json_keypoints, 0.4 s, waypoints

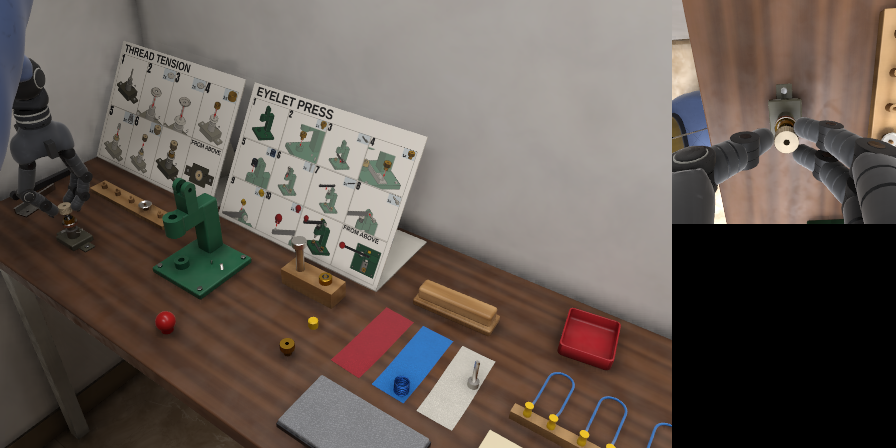R 535 308 97, 0 0 -100, 100 -8 0, 19, tips 0 -22 176, 15 19 177, -15 20 179. Base. Camera 103 -750 763, 63 51 -58, 63 -78 0
{"arm": {"points": [534.3, 308.3, 217.4, 515.0, 309.7, 97.4, 554.0, 306.4, 97.5], "thumb": [0.0, -21.8, 176.4], "index": [15.2, 19.2, 177.4], "middle": [-15.2, 20.3, 178.6]}, "base": [0.0, 0.0, 0.000]}

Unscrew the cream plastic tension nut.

{"arm": {"points": [534.5, 308.6, 217.2, 509.2, 310.7, 97.2, 560.2, 306.3, 97.3], "thumb": [0.0, -27.4, 176.4], "index": [15.2, 24.7, 177.4], "middle": [-15.2, 27.3, 178.1]}, "base": [0.0, 0.1, 0.000]}
